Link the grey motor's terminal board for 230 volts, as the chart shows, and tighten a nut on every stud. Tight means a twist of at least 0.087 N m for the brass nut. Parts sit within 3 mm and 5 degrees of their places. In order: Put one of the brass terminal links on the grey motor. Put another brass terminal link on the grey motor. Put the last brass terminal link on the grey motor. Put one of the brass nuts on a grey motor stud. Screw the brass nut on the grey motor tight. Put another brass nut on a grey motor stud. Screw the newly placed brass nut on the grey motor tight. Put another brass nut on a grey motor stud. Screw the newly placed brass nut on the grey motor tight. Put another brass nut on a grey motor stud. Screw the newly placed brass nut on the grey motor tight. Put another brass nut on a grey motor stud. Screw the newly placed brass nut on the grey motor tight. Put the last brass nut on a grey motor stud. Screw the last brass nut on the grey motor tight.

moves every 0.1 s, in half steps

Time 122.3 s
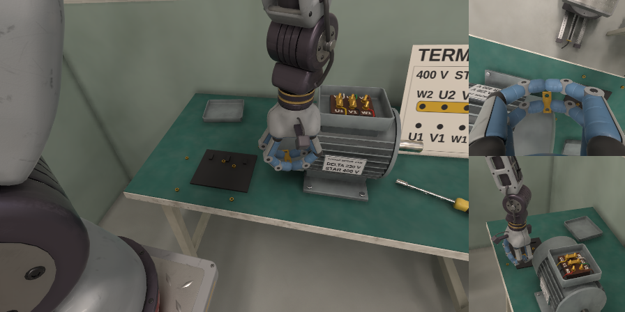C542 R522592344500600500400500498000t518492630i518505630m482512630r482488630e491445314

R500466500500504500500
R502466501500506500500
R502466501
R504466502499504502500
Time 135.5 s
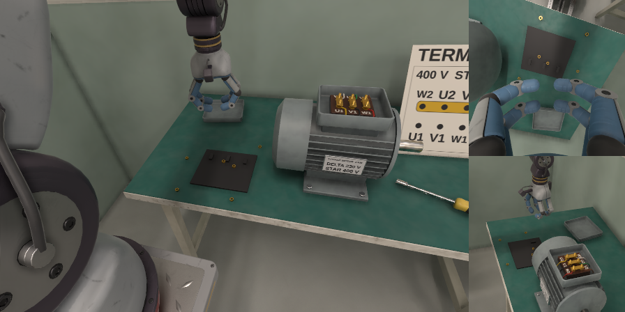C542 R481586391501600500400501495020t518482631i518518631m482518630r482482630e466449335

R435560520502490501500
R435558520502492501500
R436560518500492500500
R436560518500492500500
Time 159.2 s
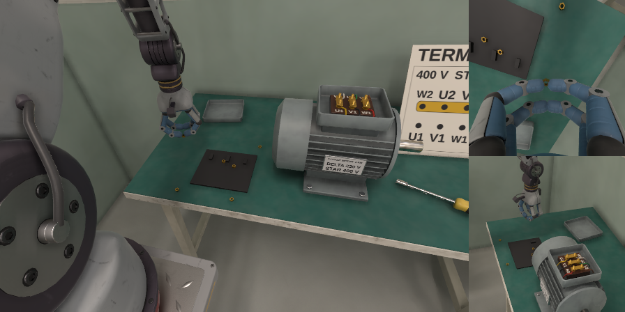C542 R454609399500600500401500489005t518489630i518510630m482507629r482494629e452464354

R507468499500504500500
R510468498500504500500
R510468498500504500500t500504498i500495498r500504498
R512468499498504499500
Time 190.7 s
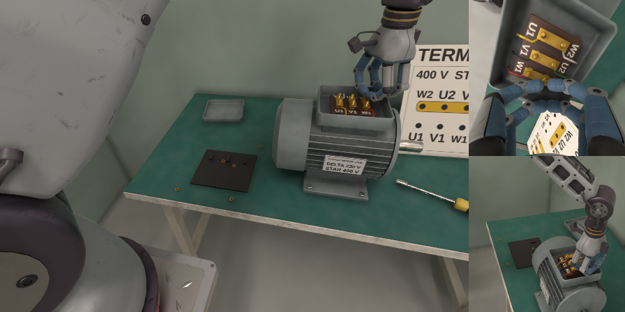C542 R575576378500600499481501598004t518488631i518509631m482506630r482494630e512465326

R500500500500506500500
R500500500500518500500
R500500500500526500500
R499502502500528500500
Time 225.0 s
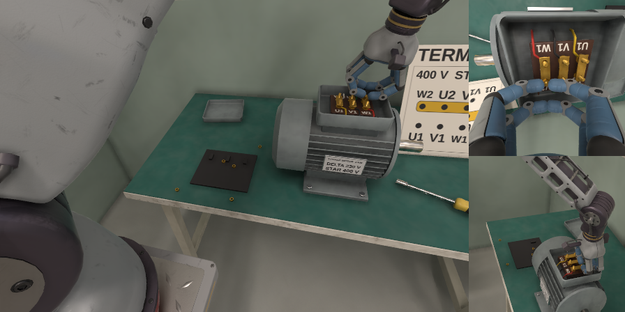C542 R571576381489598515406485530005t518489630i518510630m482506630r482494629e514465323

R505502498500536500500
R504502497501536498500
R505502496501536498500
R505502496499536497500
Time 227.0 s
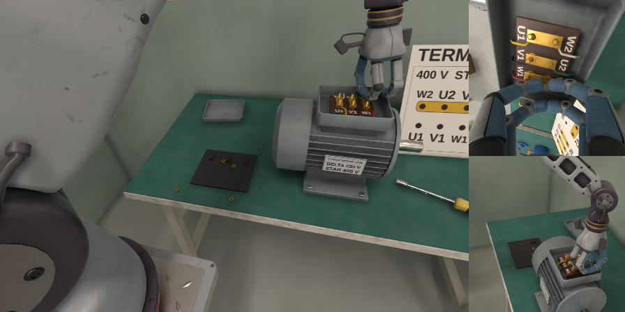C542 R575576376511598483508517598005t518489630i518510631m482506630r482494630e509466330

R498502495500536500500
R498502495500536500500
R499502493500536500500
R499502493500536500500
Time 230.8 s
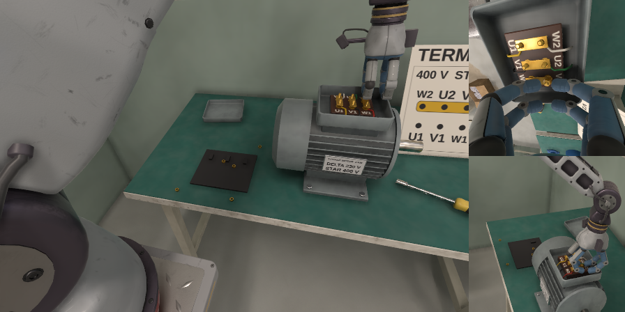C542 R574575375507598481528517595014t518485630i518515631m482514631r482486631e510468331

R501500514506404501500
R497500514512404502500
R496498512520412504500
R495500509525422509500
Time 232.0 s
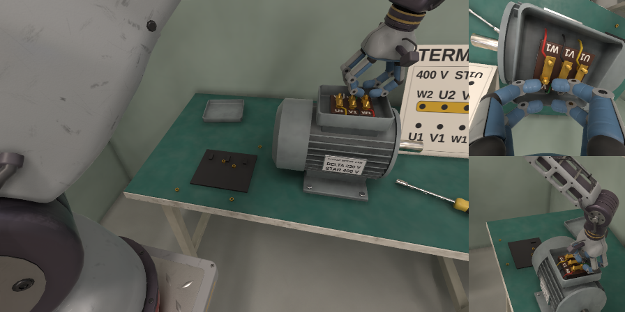C542 R569575382483598510402484489014t518485630i518515631m482514631r482486631e515467324

R489502499500426500500
R494504499500450500500
R497508501500474500500
R498504499500490500500
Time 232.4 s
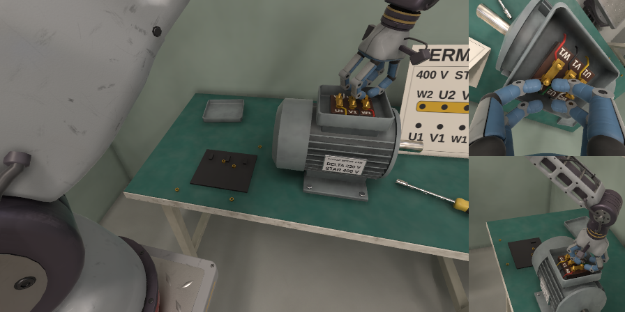C542 R568576381481598504410484459014t518485630i518515631m482514631r482486631e515469327

hold
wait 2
Rt500504500i500496500m500496500r500504500
Rt500505500i500495500m500495500r500505500
R501500498t500505500i500495500m500495500r500505500
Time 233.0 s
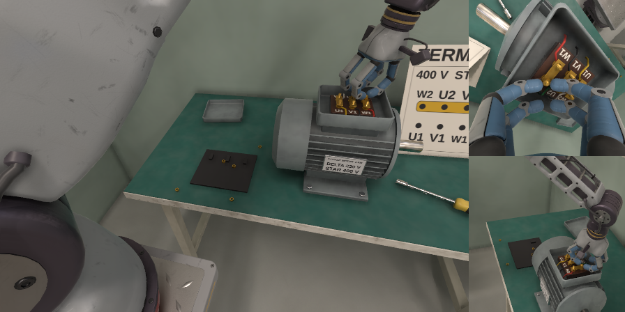C542 R568576381481598504410484458008t518488630i518512631m482511631r482488631e515469327

Rt500504500m500495500r500505500
Rt500498500i500500499m500495500r500505500
Rt500499500i500498499m500498500r500503500
Rt500501499i500495498m500498498r500502498
Rt500504498i500493497m500496496r500504496
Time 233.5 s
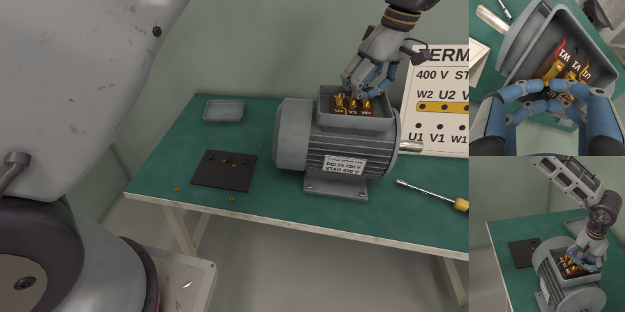C542 R568576381481598504410484459006t518489631i518511631m482507631r482493630e515469326

hold
Rt500504498i500493497m500496498r500504498
R500502500
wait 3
R500502500500504500500
R502502501500514500500
R504502502500524500500
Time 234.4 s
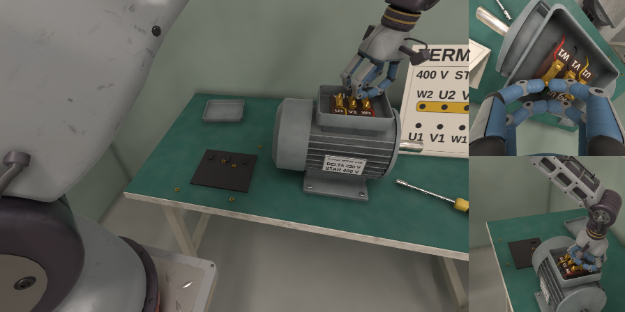C542 R568576381481598505409484463005t518489631i518510631m482506630r482494630e515469326

R504502500500532500500
R504502500500536500500
R504502500500536500500
R504502500500536500500
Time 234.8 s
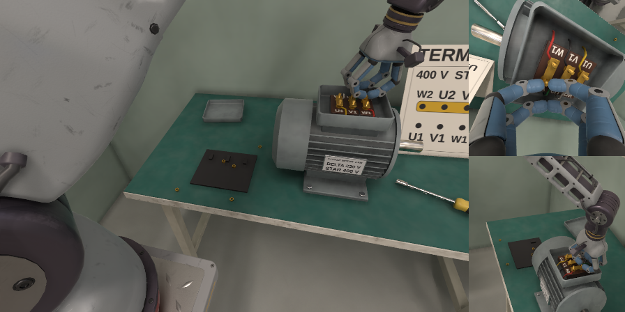C542 R569576381483598509402484486005t518489631i518510631m482506630r482494630e515468325

R505502498500538500500
R505502498500538500500
R505502498500536500500
R505502498502536501500
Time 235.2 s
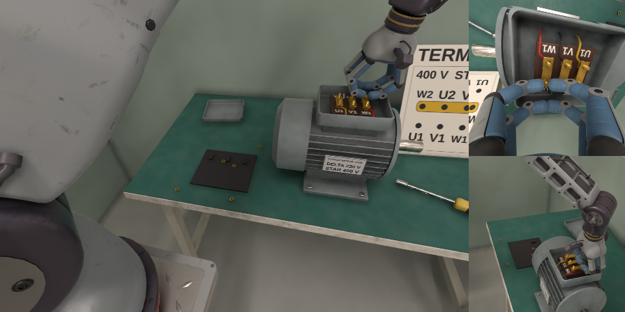C542 R570576381486598513402485513005t518489631i518510631m482506630r482494630e515466324

R504502497501538498500
R504502497501538498500
R504502497500536500500
R505502496500536500500
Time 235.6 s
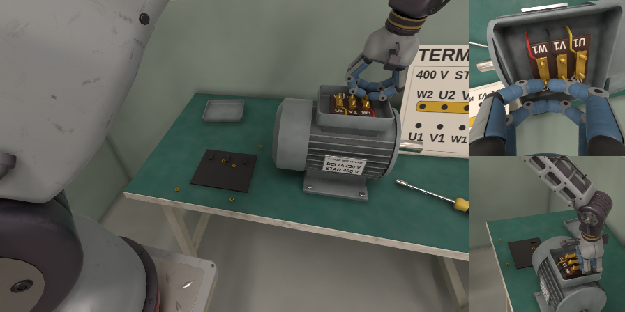C542 R571576381491598516409485539005t518489631i518510631m482506630r482494630e514464322

R505502496499538497500
R503502495497538496500
R503502495496536495500
R503502495495536493500
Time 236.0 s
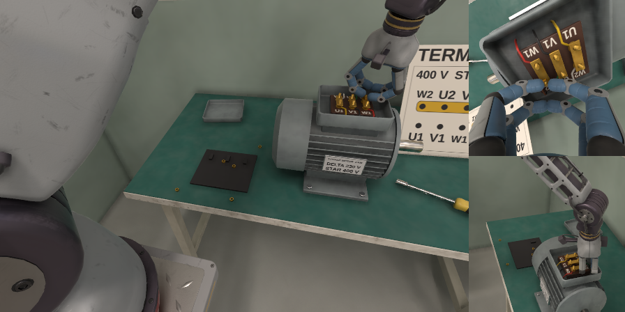C542 R573576380498599516423488563005t518489631i518510631m482506630r482494630e512462322

R502502496493536492500
R502502496491536491500
R502502496489534492500
R500502496489534492500
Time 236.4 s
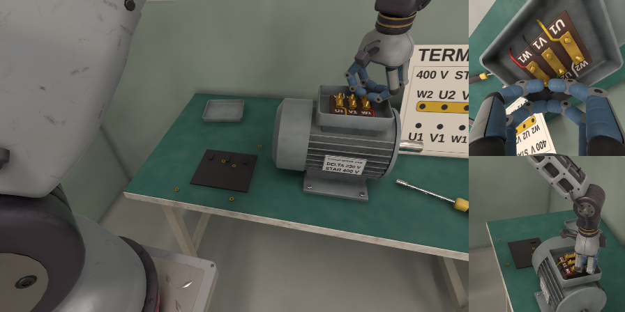C542 R574576380507599509442496581005t518489631i518510630m482506630r482494630e509461323

R500502496487534491500
R499502497486534492500
R502504496488536493500
R500504496488536493500
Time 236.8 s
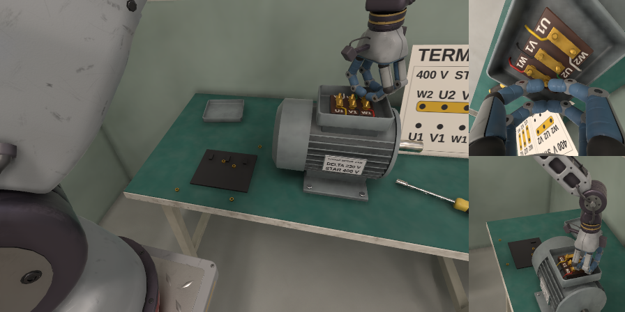C542 R574576378513599498465507593005t518489631i518510630m482506630r482494630e507462326

R500502496487536495500
R500502496489536499500
R500502496492536498500
R501502494494536499500
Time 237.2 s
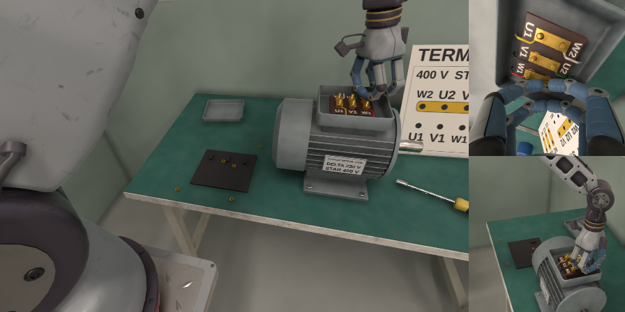C542 R574576377513598486491515599005t518489631i518510630m482506630r482494630e508465330

R501504494496536500500i500495498
R501504494498536499500
R499502493498536499500
R499502493500538500500
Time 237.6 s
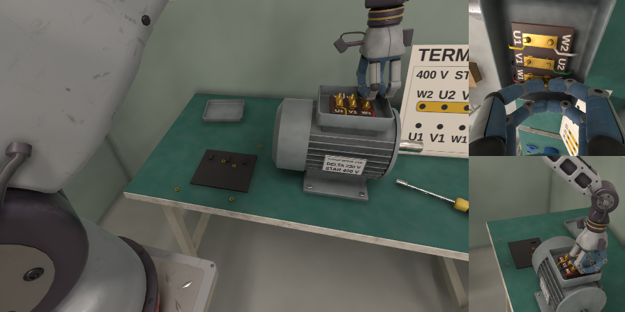C542 R574576376509598481518517597005t518489631i518510630m482506630r482494630e510467331

R499502493500538500500
R499502493500536500500
R498502495500536500500
R497504494498536499500
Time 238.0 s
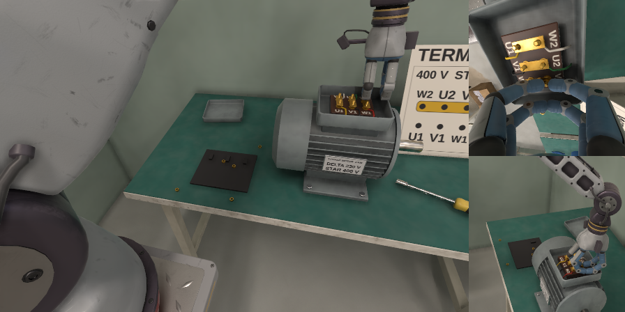C542 R574576375504598480544516588005t518489631i518510630m482506630r482494630e511469331

R497504494499536497500
R497502494500536500500
R495502493500536500500
R495502493500536500500
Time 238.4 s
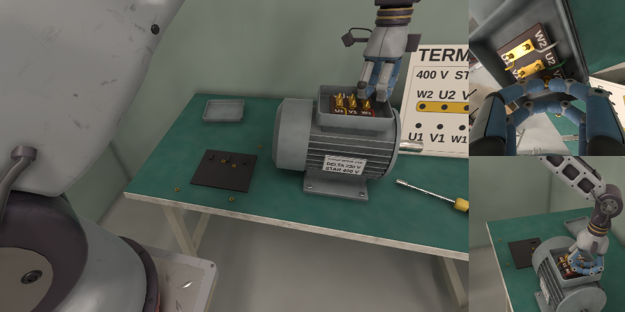C542 R573576374499598480566516573005t518490631i518510630m482506630r482494630e512469330

R495502493500538500500
R495502493498536499500
R496502495498536499500
R496504495500534500500
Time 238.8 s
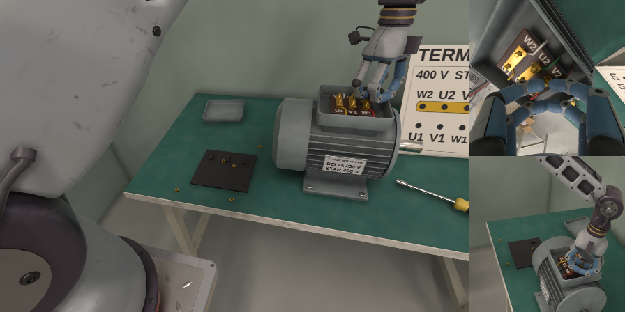C542 R572576373494598480584516552005t518490631i518511630m482506630r482494630e514470330

R496504495500528500500
R497504496500518500500
hold
hold
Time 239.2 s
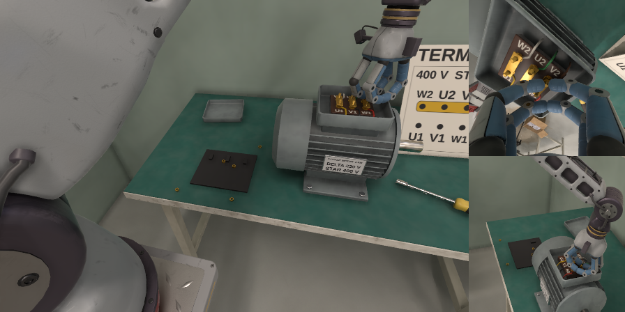C542 R572576372491598482590516540005t518490631i518511630m482506630r482494630e514470329

R500500500500500500500
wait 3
Ri500495498r500503498
Rt500501499i500498499m500499499r500501499
Rt500499500i500501500m500501500r500499500
hold
Rt500499500m500501500r500499500
Rt500498500i500502500m500501500r500499500
Rt500497500i500503500m500502500r500498500
Rt500496500i500504500m500505500r500495500
Rt500498500i500502500m500506500r500494500
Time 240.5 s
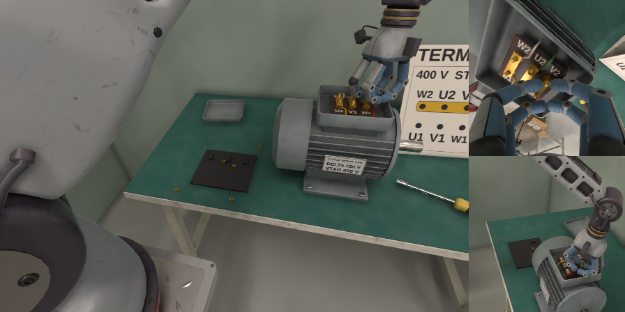C542 R572576372491598482590516540011t518486631i518514630m482509630r482491630e514470329

hold
Rr500497501
R500498500500494500500
R501496498500486500500
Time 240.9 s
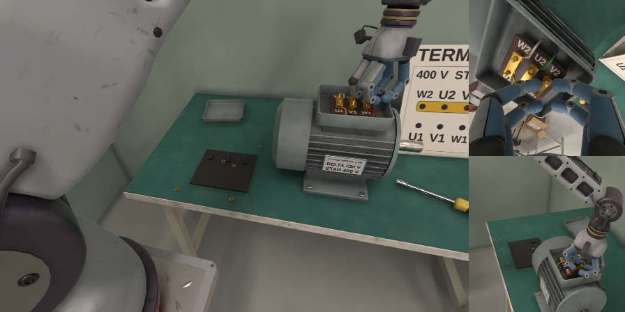C542 R572576372491598482590516541013t518485631i518514631m482514630r482486630e514470329

R504496502499466502500
R506498506499442502500
R509500509500422500500
R508500511500410500500
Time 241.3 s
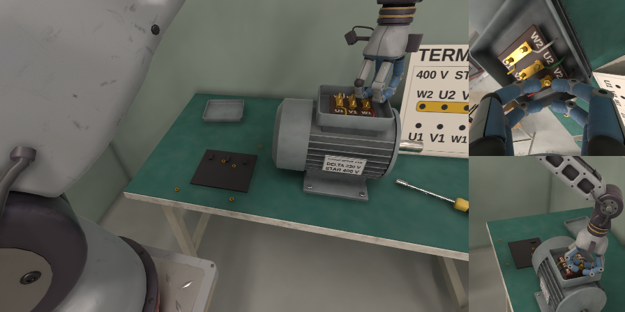C542 R573575373498598479567516572013t518485631i518514631m482514630r482486631e512469330

R506500514500404500500
R503500515500404500500
R501500514504404500500
R499502515511404501500
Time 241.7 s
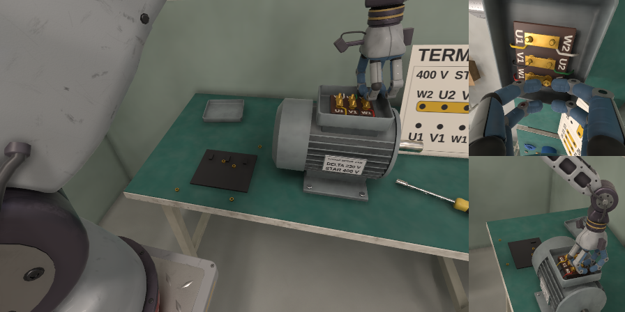C542 R574575376512598484503515599013t518485631i518514631m482514630r482486631e509466330

R496498512518410505500
R495500509524420511500
R496498507526426514500
R496498507523424517500
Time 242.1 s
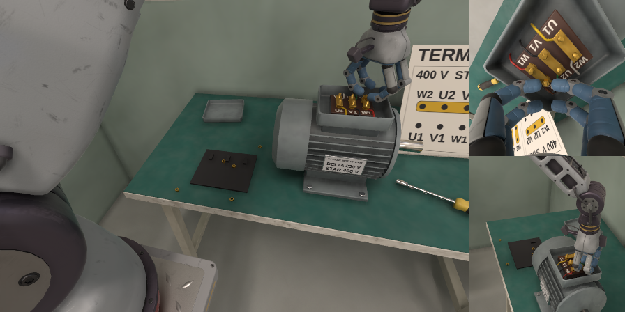C542 R573575379508599507445498583013t518485631i518514631m482514630r482486631e508461324

R494498508520422518500
R491500509513414514500
R489500508505406507500
R487502507500402504500
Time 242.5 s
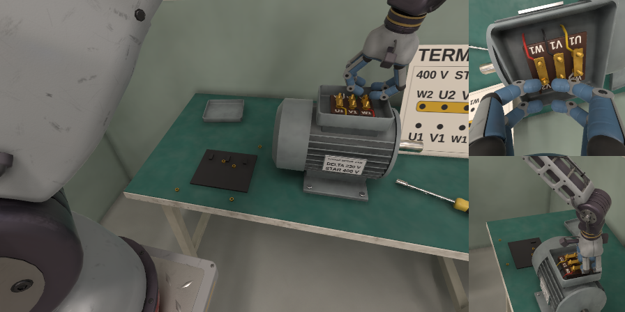C542 R571575381490598516407485534013t518485631i518514631m482514630r482486631e513464322

R486500504501404503500
R486500501501412503500
R488500498500424500500
R492504498500448500500
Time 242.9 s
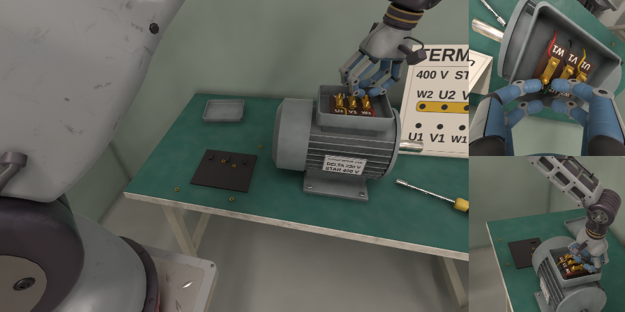C542 R568575381482598506406484471013t518485631i518514631m482514630r482486631e515468326

R496506498500472500500
R501506498500488500500
hold
R500500500
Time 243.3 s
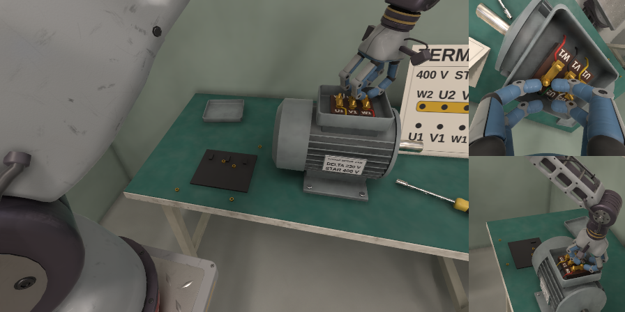C542 R567576381481598504410484458013t518485631i518514631m482514630r482486631e515469326

hold
Rt500502500i500499500m500499501r500502500
R500502500t500506500i500495500m500496501r500505500
Rm500495500r500505500
Rt500504500i500495500m500495500r500505500
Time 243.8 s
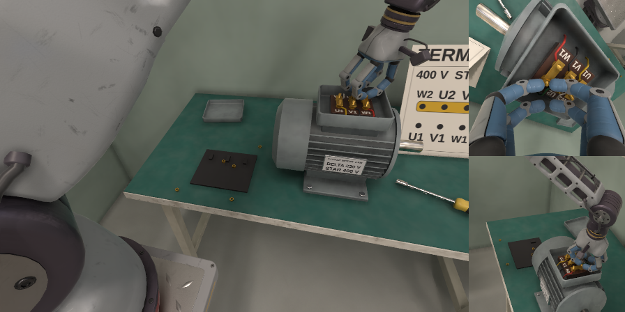C542 R568576381481598504410484458006t518490631i518511631m482510631r482490631e515469326

Rt500498500i500499500m500495500r500505500
Rm500495500r500505500
Rt500501499i500498499m500499499r500501499
Rt500504498i500495497m500497497r500503497
Rt500505498i500494497m500496497r500504497
Ri500494497
hold
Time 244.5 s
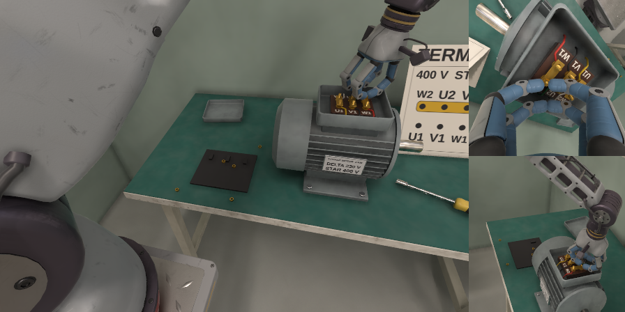C542 R567576381481598504410484459005t518489631i518510630m482506630r482494630e515469326

hold
R500502500500504500500
R500500500500512500500
R503500499500522500500
R504500500500530500500
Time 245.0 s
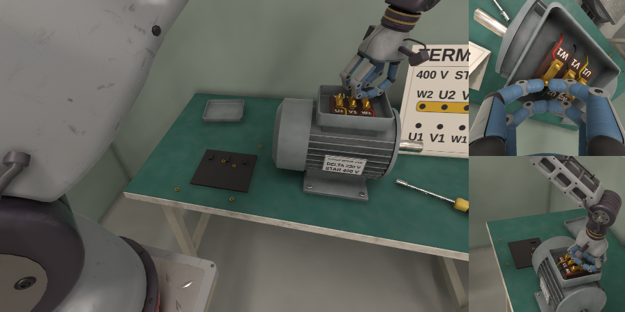C542 R568576381481598505407484466005t518489631i518510630m482506630r482494630e515469326

R506500501500536500500
R504500500500538500500
R505502498500538500500
R505502498500536500500
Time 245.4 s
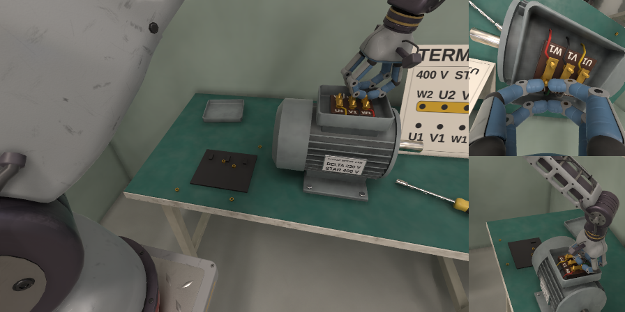C542 R569576382484598510402484492005t518489631i518510630m482506630r482494630e515467325

R505502498500536500500
R505502498500538500500
R505502498500538500500
R505502496500538500500
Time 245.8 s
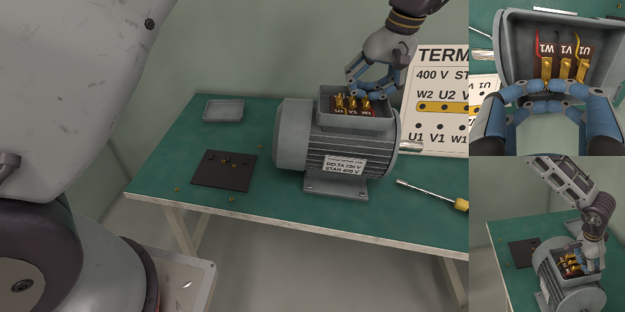C542 R570576382487598514403484519005t518489631i518510630m482506630r482494630e515466323

R505502496501536498500
R505502496500536500500
R504502497500538500500
R505502496499538497500
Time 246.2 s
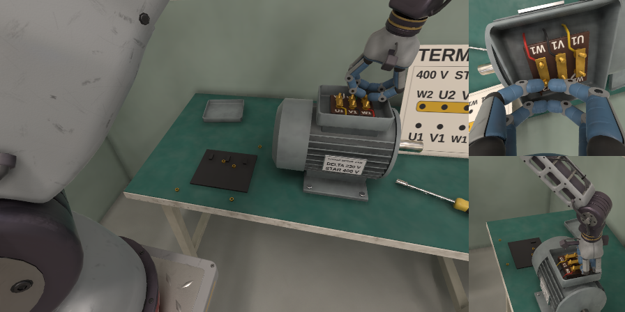C542 R572576381492598517412485545005t518489631i518510630m482506630r482494630e514464322

R505502496497536496500
R502502496496536495500
R502502496495536493500
R502502496493536492500
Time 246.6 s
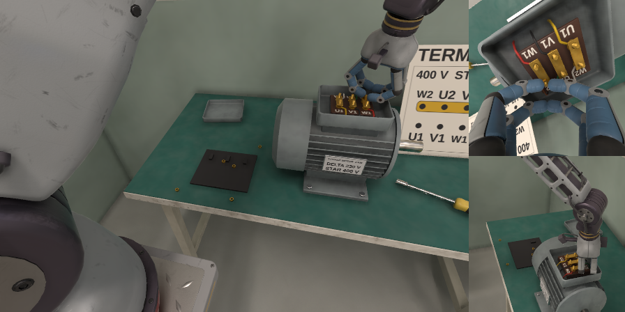C542 R573576380500599516427489568005t518489631i518510630m482506630r482494630e511462322

R502502496491536491500
R502502496490534490500t500505497i500495499
R502502496487534491500
R500502496486534492500
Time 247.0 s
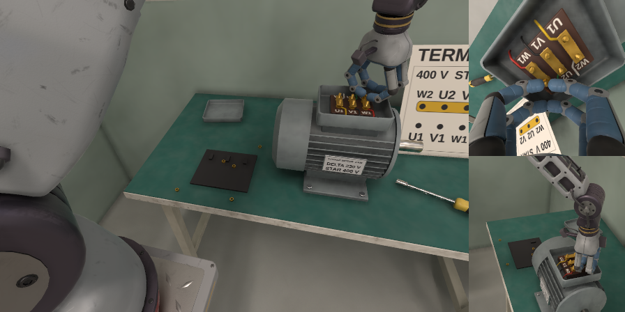C542 R574576379509599507447499585005t518490631i518510630m482506630r482494630e509461324

R499504497488534493500
R499504497488534493500
R500504496488536493500
R502504496487536495500
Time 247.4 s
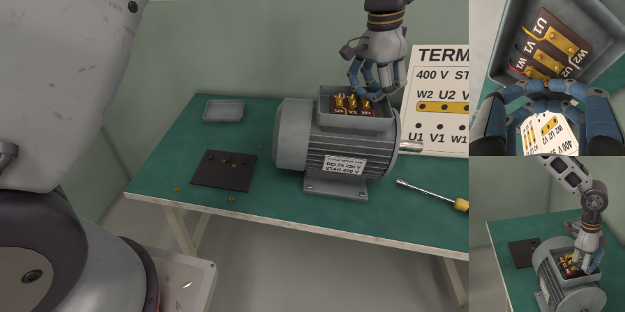C542 R574576378514599495470509595005t518489631i518510630m482506630r482494630e507462327

R502504496488536496500
R500504496490536497500
R500504496494536499500
R500504496496536500500
